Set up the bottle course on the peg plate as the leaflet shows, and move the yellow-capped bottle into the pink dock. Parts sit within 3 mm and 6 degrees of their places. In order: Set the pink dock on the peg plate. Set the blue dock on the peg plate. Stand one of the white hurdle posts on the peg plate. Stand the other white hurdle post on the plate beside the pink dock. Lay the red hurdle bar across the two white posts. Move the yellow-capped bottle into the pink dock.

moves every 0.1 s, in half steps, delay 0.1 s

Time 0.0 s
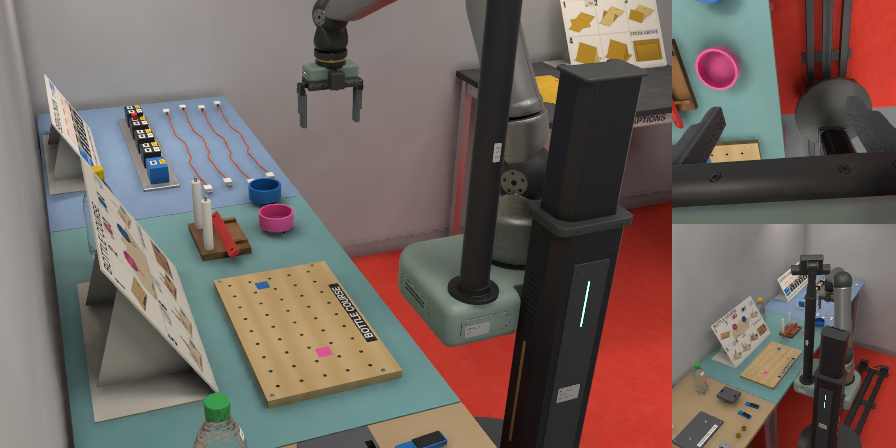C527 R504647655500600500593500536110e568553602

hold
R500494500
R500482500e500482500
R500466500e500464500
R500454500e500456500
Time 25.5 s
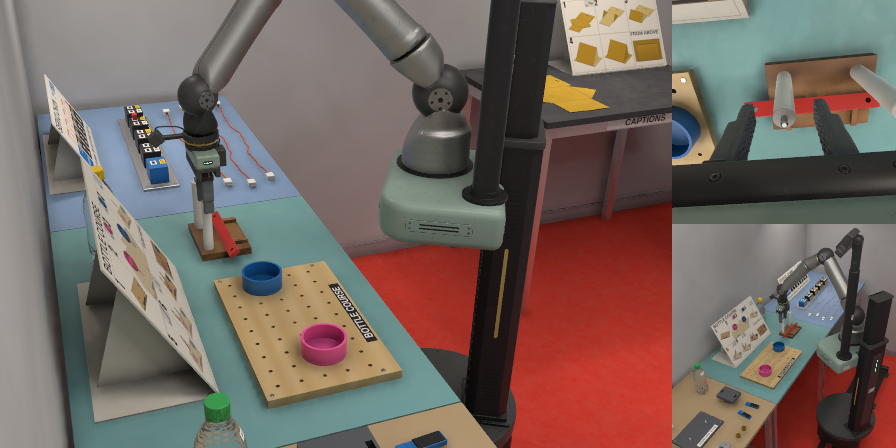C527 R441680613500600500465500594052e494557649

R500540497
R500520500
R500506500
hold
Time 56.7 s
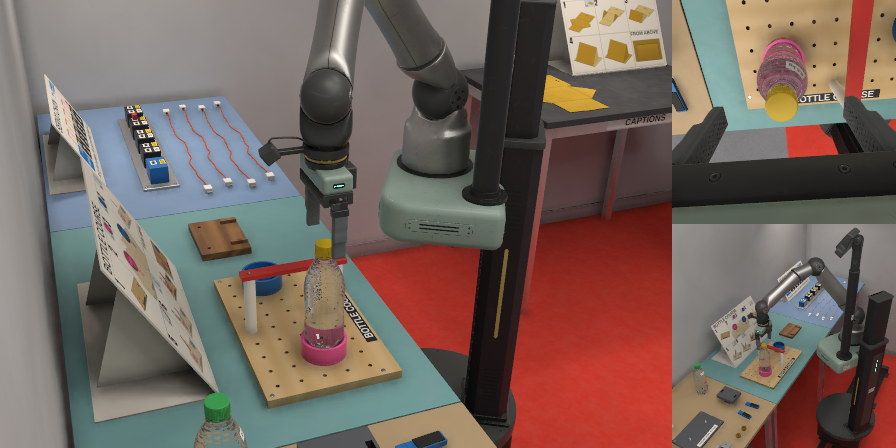C527 R503643524500600500465500594110e518551606

R500434500500500500500
R499452501
R501474499
hold
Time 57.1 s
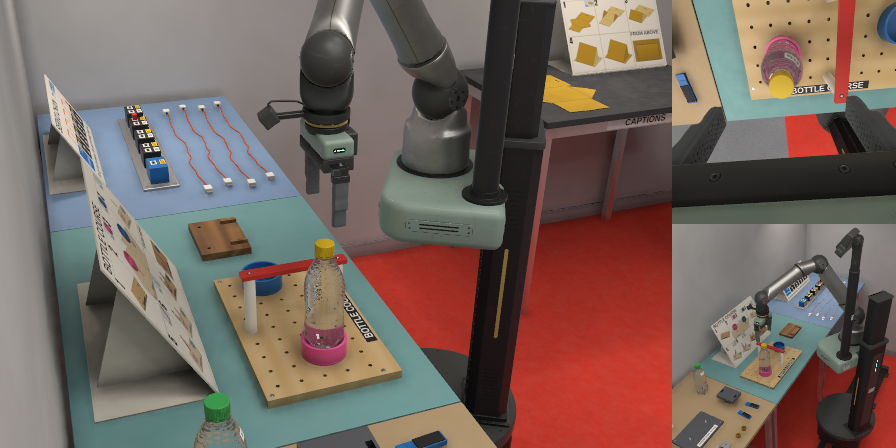C527 R503632524500600500465500594110e520548609

hold
hold
hold
hold
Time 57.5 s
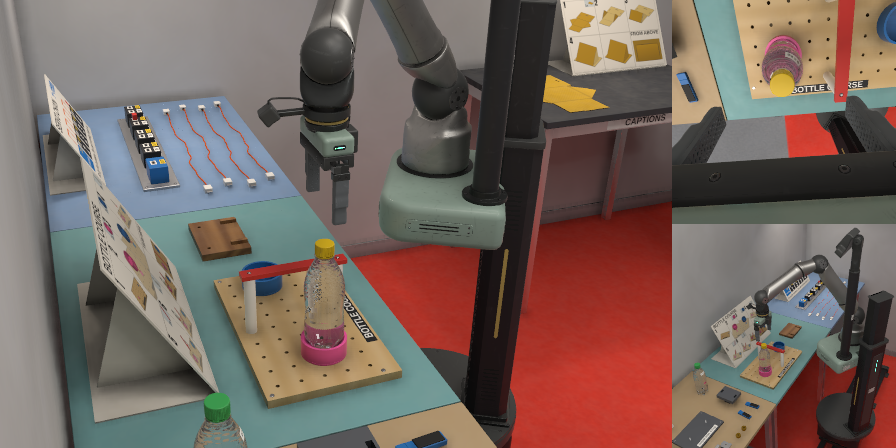C527 R503632524500600500465500594110e520548609

hold
hold
hold
hold
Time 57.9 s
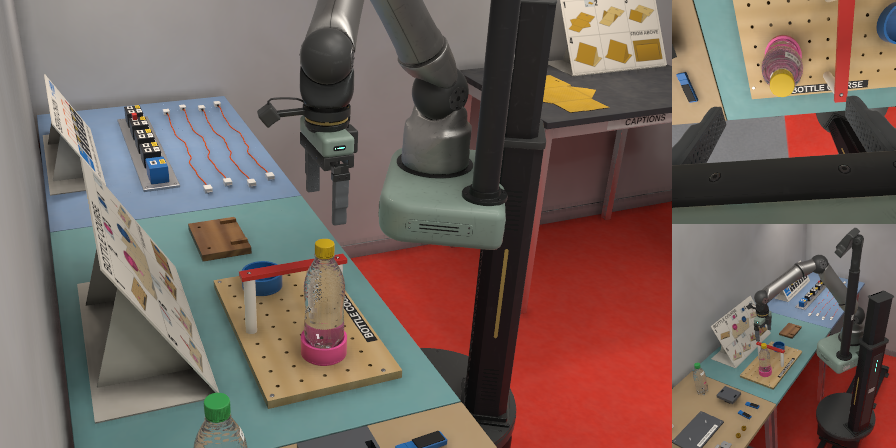C527 R503632524500600500465500594110e520548609

done
